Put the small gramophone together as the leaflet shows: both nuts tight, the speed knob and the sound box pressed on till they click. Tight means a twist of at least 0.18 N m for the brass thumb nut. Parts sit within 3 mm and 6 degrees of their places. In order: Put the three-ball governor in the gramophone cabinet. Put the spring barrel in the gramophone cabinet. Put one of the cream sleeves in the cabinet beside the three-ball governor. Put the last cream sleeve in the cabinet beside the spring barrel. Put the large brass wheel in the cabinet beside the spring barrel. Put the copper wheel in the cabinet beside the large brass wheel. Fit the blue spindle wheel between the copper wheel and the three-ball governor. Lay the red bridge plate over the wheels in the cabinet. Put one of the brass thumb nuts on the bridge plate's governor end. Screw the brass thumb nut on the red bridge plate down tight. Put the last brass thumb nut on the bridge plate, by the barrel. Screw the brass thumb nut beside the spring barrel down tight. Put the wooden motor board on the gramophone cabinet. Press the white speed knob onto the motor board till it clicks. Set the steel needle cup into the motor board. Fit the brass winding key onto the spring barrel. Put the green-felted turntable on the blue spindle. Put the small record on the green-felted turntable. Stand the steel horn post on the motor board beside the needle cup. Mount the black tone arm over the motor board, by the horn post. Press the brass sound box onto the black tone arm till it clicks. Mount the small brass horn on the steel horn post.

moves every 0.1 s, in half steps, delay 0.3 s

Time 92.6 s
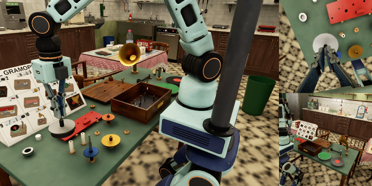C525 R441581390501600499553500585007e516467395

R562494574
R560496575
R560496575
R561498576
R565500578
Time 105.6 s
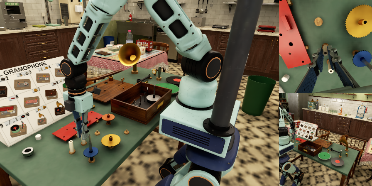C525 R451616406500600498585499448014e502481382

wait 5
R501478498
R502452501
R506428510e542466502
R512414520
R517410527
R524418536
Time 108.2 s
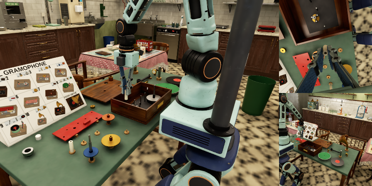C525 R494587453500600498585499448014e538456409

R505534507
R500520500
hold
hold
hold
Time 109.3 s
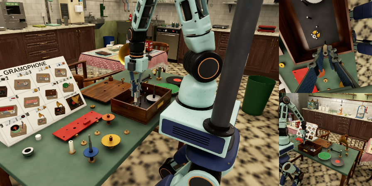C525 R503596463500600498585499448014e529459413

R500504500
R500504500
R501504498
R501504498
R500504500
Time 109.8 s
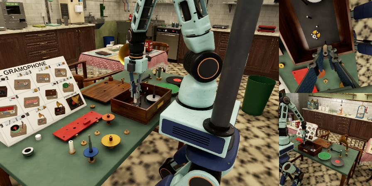C525 R503597463500600498585499448014e528460413

R500504500
R498504499
R501506498
R501508498
R501510498
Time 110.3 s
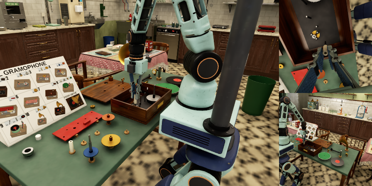C525 R503598462500600498585499448014e527460414

R499510497
R498510499
R498512499
R498512499
R500500500
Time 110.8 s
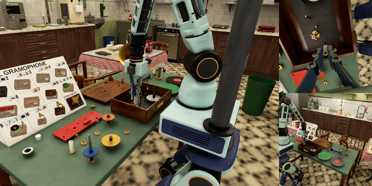C525 R503601462500600499585499448014e525461414

hold
hold
hold
hold
hold
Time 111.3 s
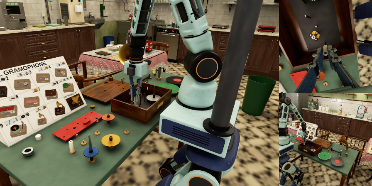C525 R503602462500600498585499448014e523461415

hold
R498502499
R498504499
R498506499
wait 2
R498504499
R500504500
R501504498
R499504497
R497504496
R496504498
R496504498497500501500
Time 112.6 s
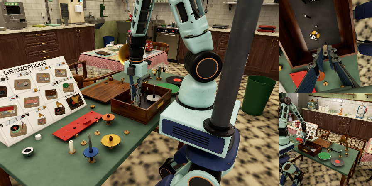C525 R503602462500600499585499448014e523461415

hold
R497504501
hold
hold
R499504502
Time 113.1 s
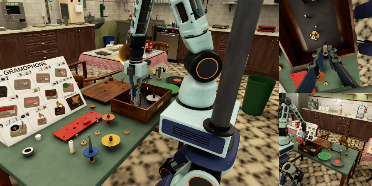C525 R503602462501600498585498448014e523462415

hold
R502504501
R503504499
hold
R504506497
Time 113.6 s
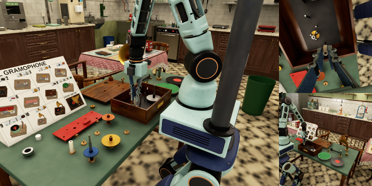C525 R503602462500600498585498448014e523462416

hold
R503504495
hold
R501506494
R499506493
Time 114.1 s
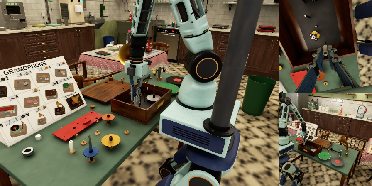C525 R503602462500600498585499448014e524461416

hold
R497504494
R496504495
R498504495
R500504496
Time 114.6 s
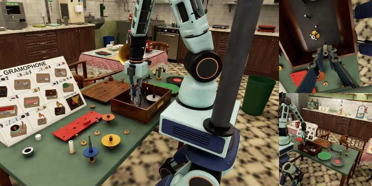C525 R503602462500600499585499448014e524461415

R502504496
R501502498
R501504498500500500500
hold
R500504500
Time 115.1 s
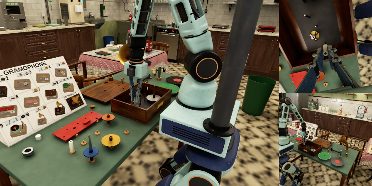C525 R503603462500600498585499448014e523462415

R502504501500500500500
hold
R500502500
R500504500
hold
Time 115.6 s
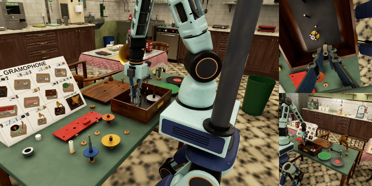C525 R503603462500600499585499448014e522462416

R500504500502500501500
R500506500
R500506500500500500500
hold
R500504500499500502500
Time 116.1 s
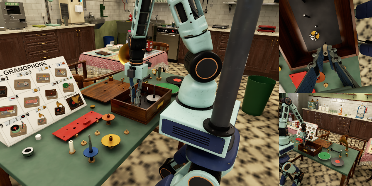C525 R503604462499600499585500447014e522462416

R500504500
R500504500
R498504499
R498504499
R500504500
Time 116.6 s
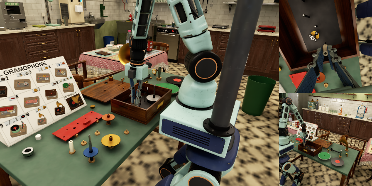C525 R503605462498600498585501447014e522462417

R499504502
R499506502
R500504500500500500500
R498504499
R498504499497500501500
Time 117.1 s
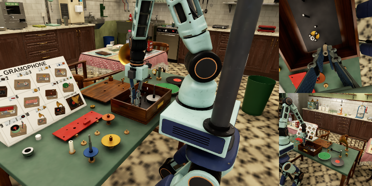C525 R503606462499600498585500447014e521463418

hold
R500504500
hold
R498504499
R500504500
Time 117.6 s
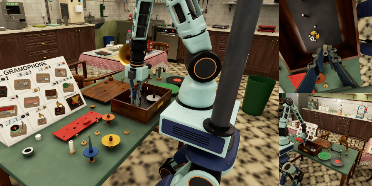C525 R503607463498600497585500447014e521463419

R500504500
R500504500
R500504500
R500506500
R498506499
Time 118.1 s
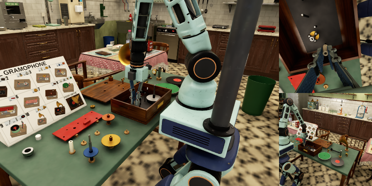C525 R503608463498600497585500447014e520464420

R498506499
R500504500
R500504500
R500504500
R500504500
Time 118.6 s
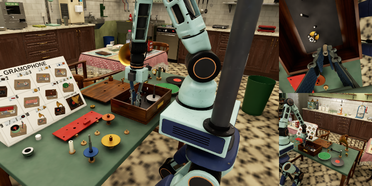C525 R503609463498600497585500447014e519464421

R500504500498500499500
hold
R498502499
R498504499
R500506500
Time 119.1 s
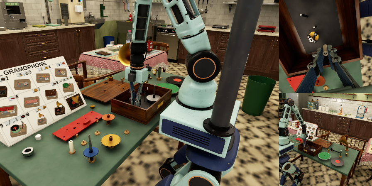C525 R503610463499600496585499447014e518465422

R500506500
hold
R498504499
R500506500
R500506500
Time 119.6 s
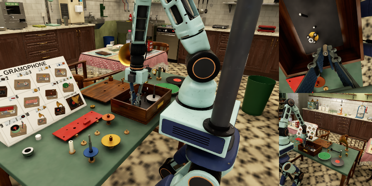C525 R503611463499600496585499447014e517465423

R500504500
R501504498
R500506500
R498506499
R498506499
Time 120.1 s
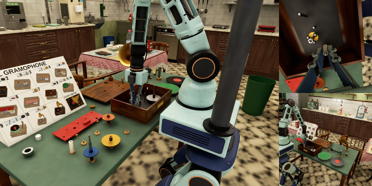C525 R503612463499600496585499447014e516466423

R499504497499500502500
R500504500
R500504500
hold
R500504500
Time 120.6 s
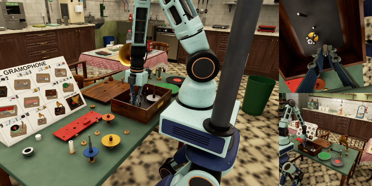C525 R503613463498600496585499447014e515467425

hold
R500506500
R500506500
R500506500
R500508500
